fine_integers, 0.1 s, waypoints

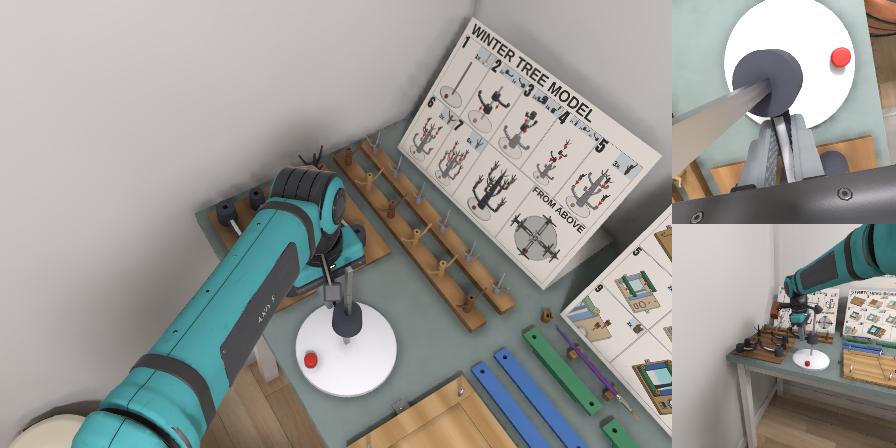R 516 -223 100, -9 -15 -98, -43 89 -10, 14. Base. Camera 67 -217 925, 58 -1 -81, -2 -100 0
51580,-22251,9962,6657,-29417,1976,1410,0,0,0

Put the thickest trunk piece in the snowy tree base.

51543,-22345,5718,6772,-29461,1993,30,8,-5,-2
